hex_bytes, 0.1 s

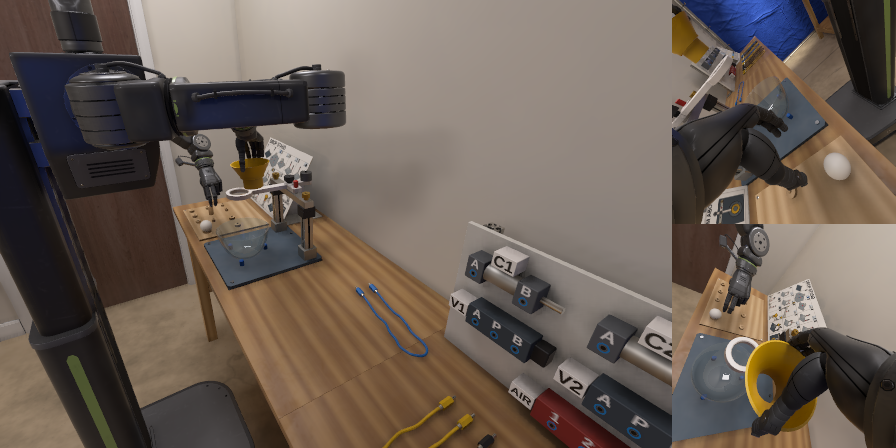R -243 263 914, 0 100 -1, -4 1 100, 81, tips 13 -19 99, 18 95 101, 3 94 103, -11 93 100, -23 85 87. L -448 460 1125, 0 100 0, -56 0 83, 61, tips 12 -3 105, 20 -76 105, 5 -75 105, -8 -34 55, -18 -33 49. Base. Camera 590, 1 44 90, 100 -2 0

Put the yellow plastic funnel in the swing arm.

88689285780080080000080080080080080080080080080080080080080080080083782B88D7F8803810405800800800800800800800800800800800800800800800800800800
